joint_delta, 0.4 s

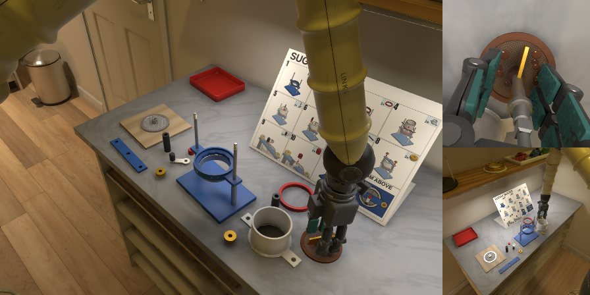R joints 131 35 -38 107 34 -19 -20, 456 -715 34, 0 0 -100, -87 -49 0, 44. Torso joints 774. Base. Camera -46 -654 680, 72 25 -65, 33 -94 0

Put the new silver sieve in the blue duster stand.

R537457459516505457500500 B500500500
